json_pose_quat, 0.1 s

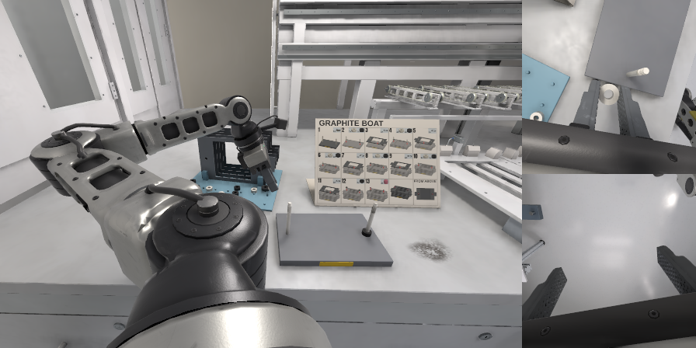R 160 -554 1023, 0 0 -100, 0 100 0, 110. L 200 550 980, 42 -7 -90, -18 -98 -1, 23. Base. Head 77 28. Camera 61 89 1262, 20 86 -47, 97 -23 0
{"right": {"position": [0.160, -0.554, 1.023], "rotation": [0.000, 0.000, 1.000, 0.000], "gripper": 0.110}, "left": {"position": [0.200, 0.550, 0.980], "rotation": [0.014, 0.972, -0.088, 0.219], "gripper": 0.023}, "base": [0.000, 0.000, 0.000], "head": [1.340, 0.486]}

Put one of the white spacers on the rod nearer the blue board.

{"left": {"position": [0.207, 0.514, 0.979], "rotation": [0.031, 0.965, -0.137, 0.222], "gripper": 0.000}, "head": [1.338, 0.486]}
